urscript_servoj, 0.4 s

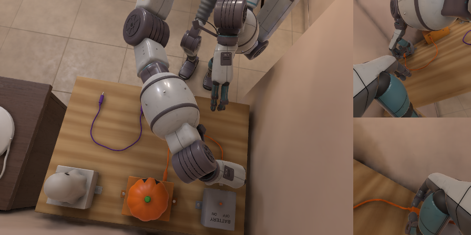R joints 93 -1 -52 60 75 -77 -55, 805 245 31, 3 7 -100, -16 98 6, 4, tips 24 40 133, 27 73 135, 9 56 79. L joints 37 -1 -28 141 -39 -111 30, 543 101 62, 14 8 -99, -87 -46 -17, 119, tips 21 14 152, 30 -130 154, 6 -130 154. Torso joints 366. Base. Camera 935 65 793, -31 -5 -95, -41 91 9
servoj([1.6162, -0.0241, -0.9055, 1.0394, 1.3165, -1.3425, -0.9638]) # right
rq_move(245) # right
set_thumb([0.024, 0.040, 0.133]) # right
set_index([0.027, 0.073, 0.135]) # right
set_middle([0.009, 0.056, 0.079]) # right
servoj([0.6539, -0.0156, -0.4904, 2.4611, -0.6739, -1.9421, 0.5305]) # left
rq_move(0) # left
set_thumb([0.021, 0.014, 0.152]) # left
set_index([0.030, -0.130, 0.154]) # left
set_middle([0.006, -0.130, 0.154]) # left
set_torso([0.366])
set_base([0.000, 0.000, 0.0000])

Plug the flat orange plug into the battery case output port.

servoj([1.6235, -0.0203, -0.9174, 1.0337, 1.3261, -1.3270, -0.9696]) # right
rq_move(255) # right
set_thumb([0.025, 0.052, 0.127]) # right
set_index([0.029, 0.060, 0.128]) # right
servoj([0.6533, -0.0157, -0.4889, 2.4613, -0.6718, -1.9416, 0.5308]) # left
set_base([0.000, 0.000, 0.0002])
